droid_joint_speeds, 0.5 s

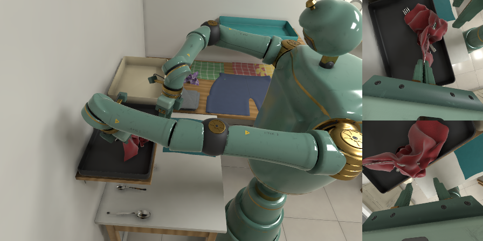R joints 100 17 -96 90 -118 94 66, 485 -19 408, 17 9 -98, -34 -93 -15, 54. L joints 92 2 -79 18 143 -112 -66, 609 87 422, -9 -43 -90, -88 46 -13, 3. Torso joints 504. Base. Camera 428 645 1028, 0 -74 -68, -100 -4 5

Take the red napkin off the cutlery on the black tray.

[-0.05, -0.07, -0.12, -0.11, 0.02, -0.13, -0.56, 0.51, 0.00, 0.00, 0.00, -0.01, 0.00, 0.00, 0.00, 0.95, 0.000, 0.000, 0.000, 0.000]
